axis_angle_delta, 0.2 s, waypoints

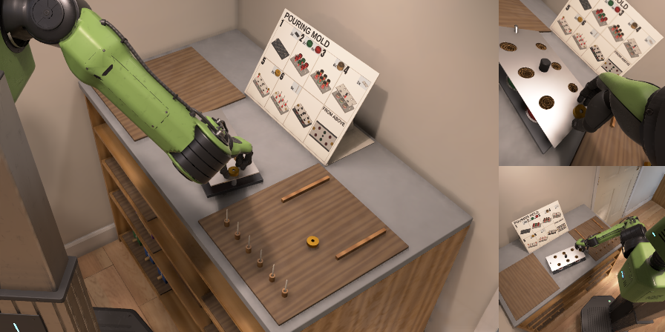R 278 -456 67, -1 0 -100, 77 -64 0, 37, tips 15 20 124, 24 72 125, 6 73 125, -10 40 65. Base. Camera -799 -543 1120, 72 3 -69, 5 -100 1

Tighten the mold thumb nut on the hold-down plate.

position: 0.0 0.0 0.0; rotation: -0.09 -0.11 0.99 21.5; gripper: 2.8; thumb: 0.0 1.0 -0.1; index: 0.0 -0.6 -0.1; middle: 0.1 -0.5 -0.1; ring: 0.0 0.0 0.0
base: 0.0 0.0 0.0
